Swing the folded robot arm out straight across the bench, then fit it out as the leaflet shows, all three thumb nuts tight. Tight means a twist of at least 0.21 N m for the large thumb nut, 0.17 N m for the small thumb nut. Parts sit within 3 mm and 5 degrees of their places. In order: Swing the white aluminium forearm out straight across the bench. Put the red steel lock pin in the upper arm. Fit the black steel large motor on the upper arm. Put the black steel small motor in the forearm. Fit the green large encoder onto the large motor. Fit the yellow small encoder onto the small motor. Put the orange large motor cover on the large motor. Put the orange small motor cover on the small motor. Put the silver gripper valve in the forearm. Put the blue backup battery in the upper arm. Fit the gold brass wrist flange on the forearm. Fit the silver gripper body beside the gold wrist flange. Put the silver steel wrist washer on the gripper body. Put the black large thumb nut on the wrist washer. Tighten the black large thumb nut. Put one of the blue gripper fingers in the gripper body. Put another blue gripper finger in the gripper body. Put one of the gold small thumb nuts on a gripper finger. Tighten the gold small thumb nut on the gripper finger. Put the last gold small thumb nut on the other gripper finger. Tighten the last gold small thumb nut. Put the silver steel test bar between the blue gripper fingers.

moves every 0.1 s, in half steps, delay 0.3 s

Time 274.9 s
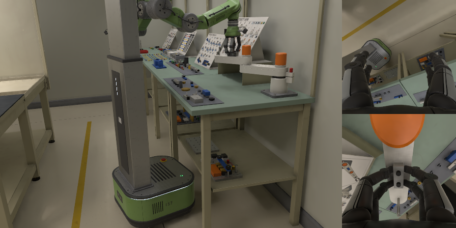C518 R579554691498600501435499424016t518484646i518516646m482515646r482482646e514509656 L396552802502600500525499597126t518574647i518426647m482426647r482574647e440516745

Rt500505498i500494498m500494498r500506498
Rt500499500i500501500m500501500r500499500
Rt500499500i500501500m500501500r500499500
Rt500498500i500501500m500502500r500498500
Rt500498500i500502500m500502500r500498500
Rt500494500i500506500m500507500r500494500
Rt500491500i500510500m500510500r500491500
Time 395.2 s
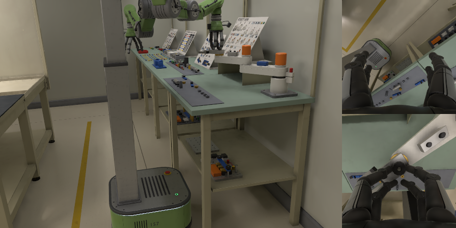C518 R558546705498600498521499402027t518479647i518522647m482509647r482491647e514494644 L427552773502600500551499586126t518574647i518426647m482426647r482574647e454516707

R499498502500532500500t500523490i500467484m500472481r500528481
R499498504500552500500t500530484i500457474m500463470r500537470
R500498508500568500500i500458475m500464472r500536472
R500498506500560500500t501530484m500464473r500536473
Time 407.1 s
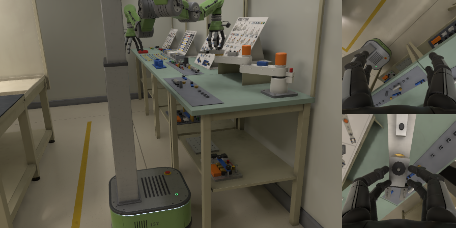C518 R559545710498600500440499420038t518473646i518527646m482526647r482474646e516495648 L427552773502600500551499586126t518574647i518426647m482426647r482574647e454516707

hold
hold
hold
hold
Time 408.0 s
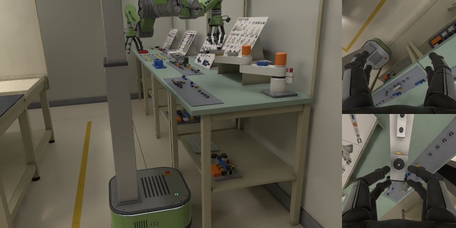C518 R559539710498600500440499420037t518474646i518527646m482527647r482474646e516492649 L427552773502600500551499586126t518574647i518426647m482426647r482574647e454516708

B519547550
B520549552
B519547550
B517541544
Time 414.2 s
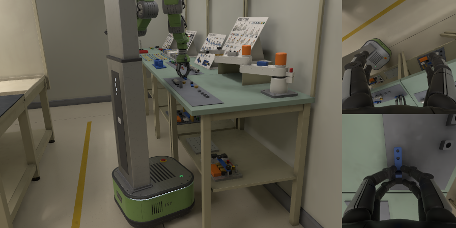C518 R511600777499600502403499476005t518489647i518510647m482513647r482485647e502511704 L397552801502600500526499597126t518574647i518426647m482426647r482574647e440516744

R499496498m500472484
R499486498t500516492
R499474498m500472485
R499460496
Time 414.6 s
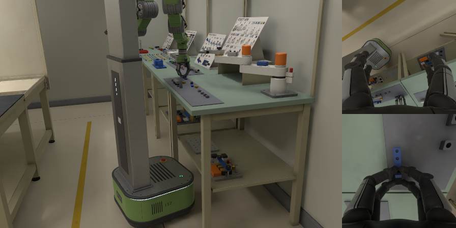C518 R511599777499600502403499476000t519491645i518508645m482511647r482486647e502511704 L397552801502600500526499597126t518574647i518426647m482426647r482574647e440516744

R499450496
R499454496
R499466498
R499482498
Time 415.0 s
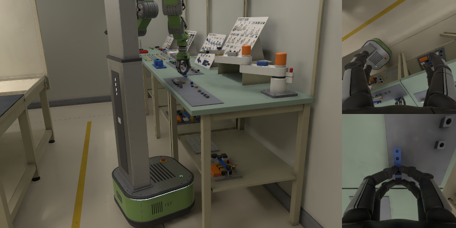C518 R511592777499600502403500476001t519491645i518508645m482511647r482486647e502513700 L397552801502600500526499597126t518574647i518426647m482426647r482574647e440516744

R499494498
R499498498
hold
R501496496
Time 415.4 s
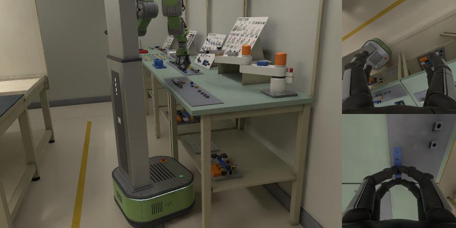C518 R511588777499600502403500476001t519491645i518508645m482511647r482486647e502514700 L397552801502600500526499597126t518574647i518426647m482426647r482574647e440516744

R504482486500498500500
R511466474500494500500
R519446457500488500500
R525430443498484501500
R530420431498480501500
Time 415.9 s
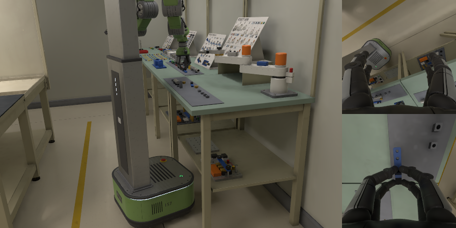C518 R512585776499600502403499475001t519491645i518508645m482511647r482486647e502515697 L397552801502600500526499597126t518574647i518426647m482426647r482574647e440516744

R532416424498476501500
R534416422498474501500
R533416426498472499500
R533416432498474499500
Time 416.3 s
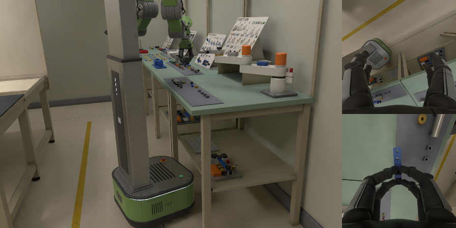C518 R518570763498600502407499463000t519491645i518508645m482511647r482486647e503519685 L397552801502600500526499597126t518574647i518426647m482426647r482574647e440516744

R531422439496476501500
R527434449496478501500
R524446454496482499500
R522454452498484499500
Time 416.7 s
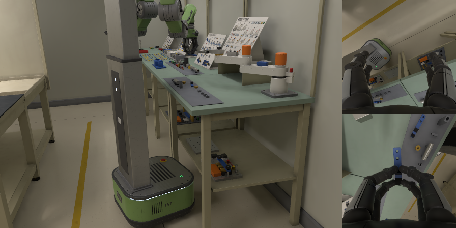C518 R524553748498600503416500446000t519491645i518508645m482511647r482486647e504514676 L397552801502600500526499597126t518574647i518426647m482426647r482574647e440516744

R523462448498484501500
R521474444498486501500
R521488442498488501500
R516500448
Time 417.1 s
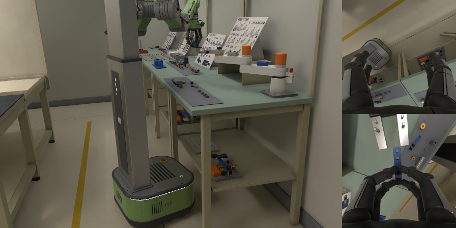C518 R529541738498600502424500435000t519491645i518508645m482511647r482486647e504506669 L397552801502600500526499597126t518574647i518426647m482426647r482574647e440516744

R512508461
R506508477
hold
hold
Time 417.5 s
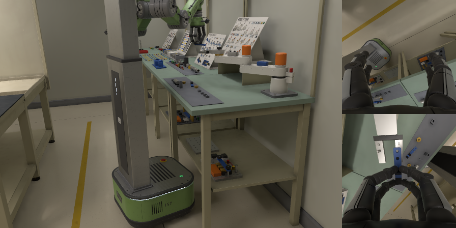C518 R533539727498600502428499430000t519491645i518508646m482511647r482486647e502505662 L397552801502600500526499597126t518574647i518426647m482426647r482574647e440516744

hold
Ri500475485r500530485
R499500498500498500500
R502504499e496484495 Le500502500
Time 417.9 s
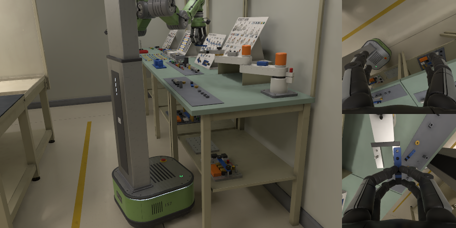C518 R534540725498600501428499430000t519491645i518508646m482511647r482486647e502505661 L397552801502600500526499597126t518574647i518426647m482426647r482574647e440516744

R502508501500498500500
hold
R501502498
hold
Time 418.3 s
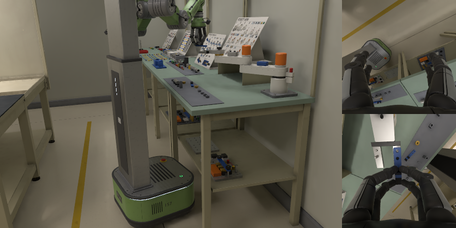C518 R534541726498600501429499430000t519491645i518508646m482511647r482486647e502503661 L397552801502600500526499597126t518574647i518426647m482426647r482574647e440516745

hold
hold
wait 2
R500500500
R500502500
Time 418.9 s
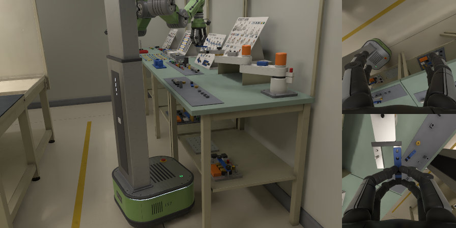C518 R534542726498600501429499429000t519491645i518508646m482511647r482486647e502503661 L397552801502600500526499597126t518574647i518426647m482426647r482574647e440516745

R499506498
R499506496
R499506496
hold
hold
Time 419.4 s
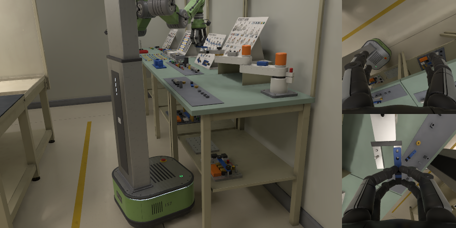C518 R534543726498600501429499429000t519491645i518508646m482511647r482486647e502504661 L397552801502600500526499597126t518574647i518426647m482426647r482574647e440516745

hold
R499508498
R499518498
R499518498
R499516496t499516491m501473486
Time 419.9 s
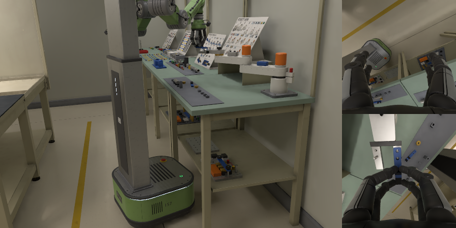C518 R534543726498600501429499429000t519491645i518508646m482511647r482486647e502505661 L397552801502600500526499597126t518574647i518426647m482426647r482574647e440516745

R501512498
R501508498
R499504498
hold
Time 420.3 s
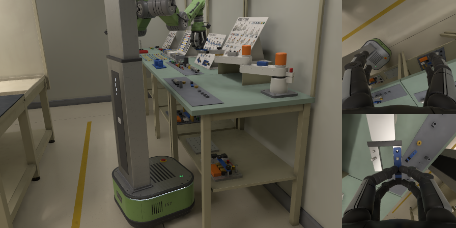C518 R534547726498600501429499429001t519491645i518508645m482511647r482486647e502507660 L397552801502600500526499597126t518574647i518426647m482426647r482574647e440516745

hold
Rt500512494i500480489m501479490r501523490
Rt500504498i500493497m500492497r500508497
Rt500499500i500501500m500501500r500499500
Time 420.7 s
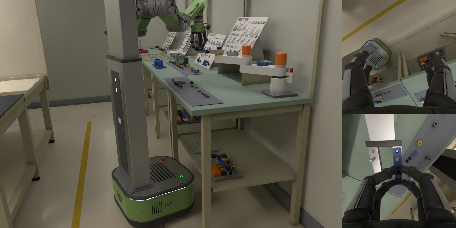C518 R534548726498600501429499429001t519491645i518508646m482512647r482485647e502508660 L396552801502600500526499597126t518574647i518426647m482426647r482574647e440516745

Rt500498500i500502500m500501500r500499500
Rt500498500i500503500m500502500r500499500
Rt500497500i500504500m500502499r500498499
Rt500492501i500509501m500506500r500495500
Rt500487502i500511501m500508500r500492499
Rt500485502r500494500
Rt500491501r500499499
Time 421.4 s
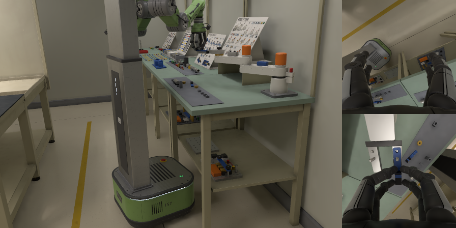C518 R534548726498600501429499429007t519489644i518512645m482515647r482482647e502508660 L397552801502600500526499597126t518574647i518426647m482426647r482574647e440516745

Rt500499500r500501500
Rr500502500
R501496498t500503500
R501480498
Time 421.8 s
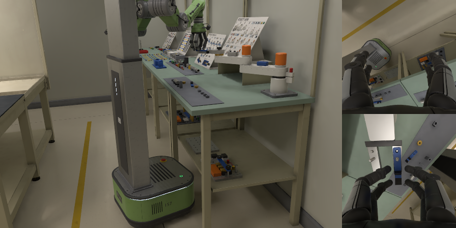C518 R534548726498600501429499429028t519476646i518521646m482522647r482478646e502508660 L397552801502600500526499597126t518574647i518426647m482426647r482574647e440516745

R500464494500504500500
R494458485500516500500
R484466473500532500500
R465490456500548500500
R450516440500558500500
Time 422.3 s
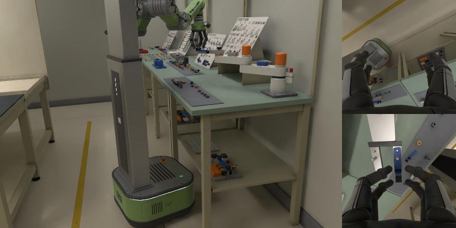C518 R534543726498600501428499431026t519479646i518521646m482522647r482478647e502504660 L397552801502600500526499597126t518574647i518426647m482426647r482574647e440516745

R447550438500556500500e464536431
R454582449498552501500
R470606467498544501500e479562456 Le500498500
R487614485500536500500
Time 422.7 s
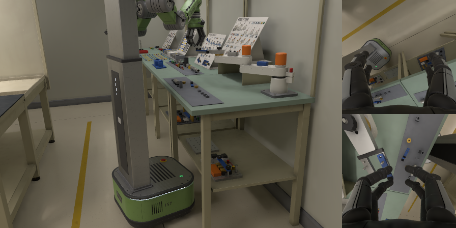C518 R526543717499600502408500461026t519479646i518521646m482522647r482478647e495508648 L397552801502600500526499597126t518574647i518426647m482426647r482574647e440516745

R498620499501528502500
R504614505501522502500
R506602507500516500500
R505584505502510499500
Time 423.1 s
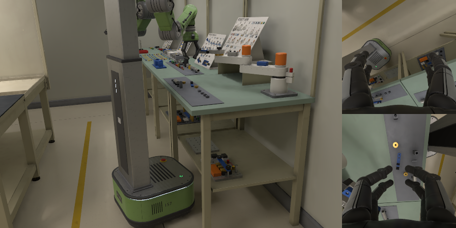C518 R521565711500600502400500490026t519479646i518521646m482522647r482478647e492522641 L396552801502600500526499597126t518574647i518426647m482426647r482574647e440516744

R505566503
R504546501
R502522501
hold
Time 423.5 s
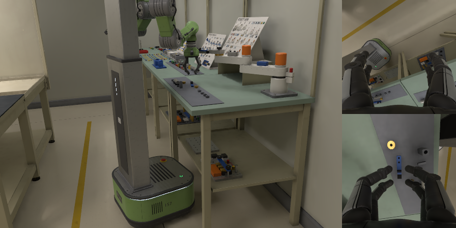C518 R522586713499600501400499501026t519479646i518521646m482522647r482478647e492528641 L397552801502600500526499597126t518574647i518426647m482426647r482574647e440516744

R499500498
hold
hold
hold
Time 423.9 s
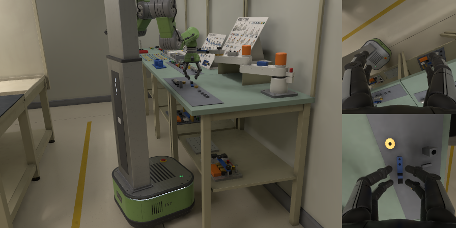C518 R523590713499600502400499501026t519479646i518521646m482522647r482478647e492529641 L396552801502600500526499597126t518574647i518426647m482426647r482574647e440516744

R499514498
R498528499500498500500
R498534499
R498532501500498500500
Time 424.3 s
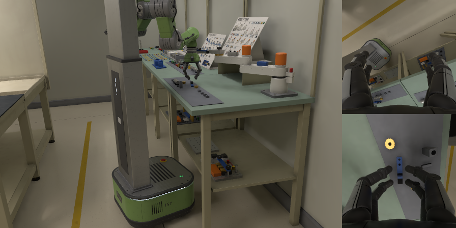C518 R522591713499600502400499500026t519479646i518521646m482522647r482478647e492529641 L396552801502600500526499597126t518574647i518426647m482426647r482574647e440516745

R498526501
R498518499
R499508498
hold
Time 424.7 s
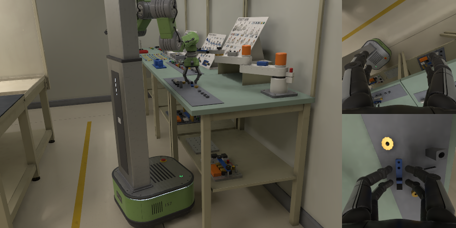C518 R522598713499600501400499499026t519479646i518521646m482522647r482478647e492530642 L396552801502600500526499597126t518574647i518426647m482426647r482574647e440516744

hold
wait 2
R502502499
hold
hold
